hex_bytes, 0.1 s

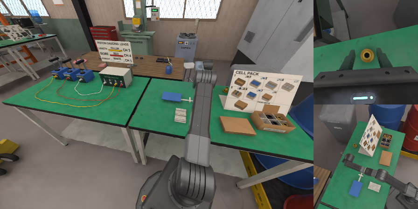R 439 525 912, 19 84 50, 94 -1 -34, 53. Base. Camera 602, 0 68 73, 100 0 0

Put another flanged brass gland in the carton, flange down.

80080080080080080084F800800800
